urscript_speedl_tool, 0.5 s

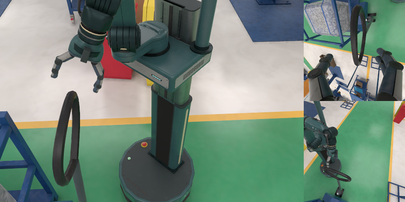R -187 442 490, -41 90 -12, 91 42 2, 90, tips 0 -53 122, 10 52 123, -10 52 123. Camera 1876, 0 73 69, 100 -1 0

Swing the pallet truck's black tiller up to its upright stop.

speedl(in_tool([0.001, -0.001, -0.014, 0.00, 0.00, 0.00]), a=5)
rq_move(37)
set_thumb([0.000, 0.000, 0.000])
set_index([0.000, 0.000, 0.000])
set_middle([0.000, 0.000, 0.000])
